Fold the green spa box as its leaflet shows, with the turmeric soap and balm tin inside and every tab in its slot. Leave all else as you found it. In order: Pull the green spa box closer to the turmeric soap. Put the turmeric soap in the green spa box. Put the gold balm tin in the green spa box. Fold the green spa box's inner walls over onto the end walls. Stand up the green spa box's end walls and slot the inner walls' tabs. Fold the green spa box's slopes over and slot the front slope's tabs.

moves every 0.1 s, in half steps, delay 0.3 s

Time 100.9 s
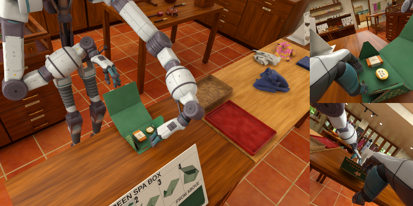C542 R455704510531588464557453433088t521504654i530614655m506611655e330702485 L522734439475595519573506569045t522474653i530410655m506409654e517654542

R558472433t500503500i500499500m500498500e539490463 L498524504
R555454437498500496500t500509500i500496500m500496499e541488463
R557460437496500494500t501516499i500492500m500495499e539488463
R562468433494500494500t500497500i500500499m499502500e539486463 L496522506m499499501
R564474431i500503500m499505501e541484465
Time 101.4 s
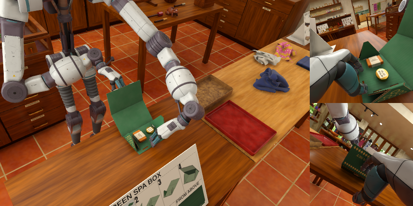C542 R467710496531587462556451434082t521507654i530610655m506609655e336699477 L522734439475595518572506569045t522475653i530410655m506410655e516654542

R560480433m500507501e539484467 L498522506t499499500
R555490437e533484471
R553500439m500501500e529486473 Lt499499500m500499501
R553504439m500499500e527486475
R549510443i501501499e526488479
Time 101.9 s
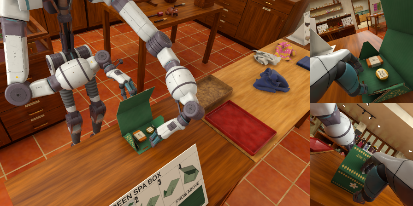C542 R483701478534585459555447435081t521507654i529609655m505610655e347695468 L522734439475595518573506569045t522475653i530410655m506410655e517654542

R545512451e524488483
R537510461m500499500
R525508471502498502500
R516506482504498502500m500500499
Ri499500501
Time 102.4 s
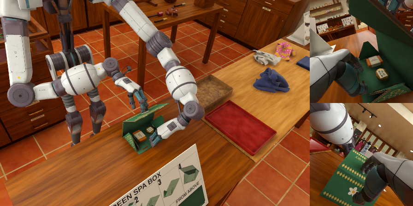C542 R495703463534585459555447435083t521506654i530610654m506610655e355692462 L522734439475595518573506569045t522475653i530410655m506409654e517654542

hold
hold
hold
Rm500500501
R502504498
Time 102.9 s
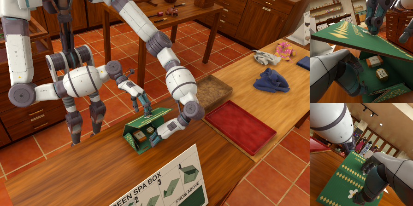C542 R499703459534586461555449435083t521506654i530610655m506609654e357691461 L522734439475595518572506569045t522475653i530410655m506409654e517654542

R502506496i500499499 Lt498500500
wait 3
L496504506
L498488504
R502500498502500502500 L514472498500500500500m500499501
R502498498 L536462491496500498500t501500500
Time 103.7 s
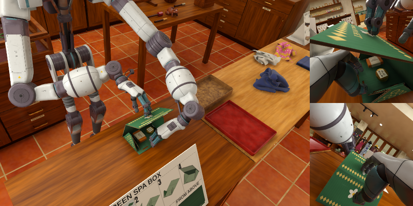C542 R499704459534586461555448435083t521506654i530609654m506610655e357691461 L522734439475595518572506569045t522475653i530410655m506409654e517654542

R500502498502500502500 L560464507492500496500m500501499
R500508496 L577472530490500494500
R506510494502500504500 L585468554488500494500t501500500e539482559
R512512490504500504500 L580464570488500496500e544484579
R522518480508500508500m500501500 L578466582488498498500
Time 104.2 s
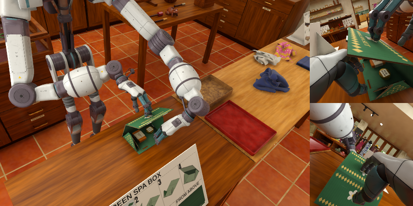C542 R499703458533586462556449434083t521506654i530609654m506609655e357691460 L529726439476596516573507568045t520475653i530410655m505409655e520651543

R527526469514500512500m500501499 L574472588488498500500
R531532467516500514500e534486487 L576470592488498504500
R527540469518500516500i500500501e534486489 L570474588490500504500
R521542478520500518500m500500501e532490493 L545484555
R516544482520500520500e532490495 L514498520500500502500
